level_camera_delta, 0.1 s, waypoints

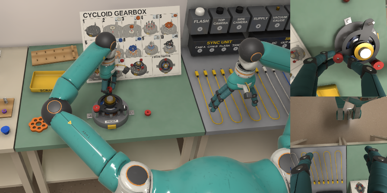R 332 875 815, 0 100 0, -99 0 -13, 126, tips 0 -75 146, 12 74 147, -12 74 147. L -106 992 992, 0 100 4, -25 4 -97, 19, tips 0 19 146, 12 -17 148, -12 -17 147. Base. Camera 1081, 3 72 69, 100 -4 0

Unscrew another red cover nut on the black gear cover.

R500500500 L500499500500482500482t500483494i500512495m500511496 B500500500
